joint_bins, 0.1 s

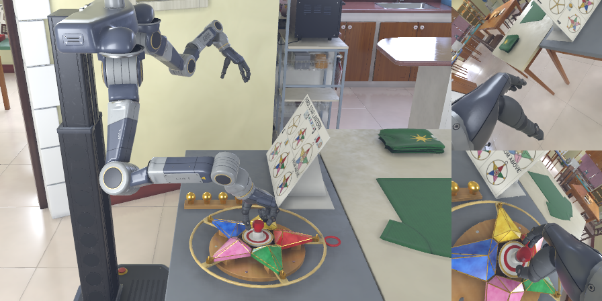R joints 82 32 -64 86 55 -73 -46, 463 -372 874, 1 -1 -100, 88 47 1, 47, tips 15 16 124, 24 77 125, 6 77 125, -9 39 66, -21 39 59. L joints 63 62 1 43 37 -101 -80, 420 631 1000, -1 0 -100, -90 43 0, 96, tips 15 12 123, 21 -106 124, 4 -106 125, -13 -107 122, -28 -104 102. Torso joints 650. Base. Camera 352 -1539 1650, 1 90 -43, 100 -1 1

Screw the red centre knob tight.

112 144 130 104 151 111 86 121 128 128 128 128 128 128 128 128 128 128 128 128 128 128 128 128 128 128 128 128 128 128 255 128 128 128 128 128 128 128 128 128 128 128 128 128 128 128 128 128 128 128
